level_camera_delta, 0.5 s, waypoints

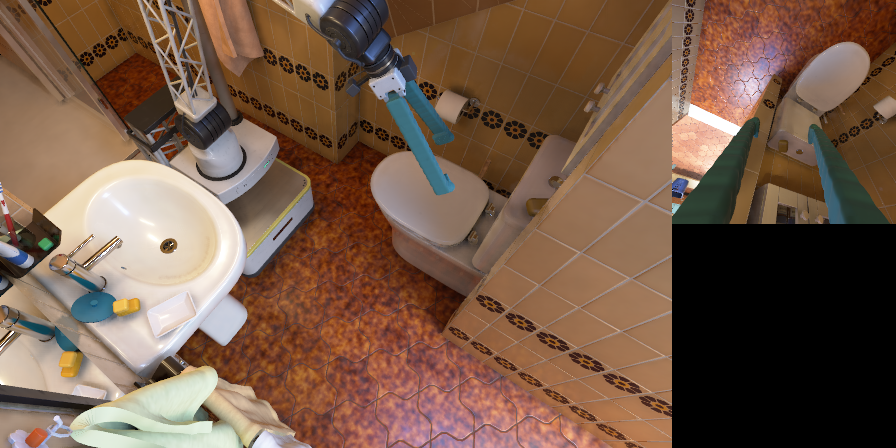R 236 756 588, 53 84 -9, 14 2 99, 129. Camera 952, -3 88 48, 100 3 0

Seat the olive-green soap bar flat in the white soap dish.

R609529544500507489492
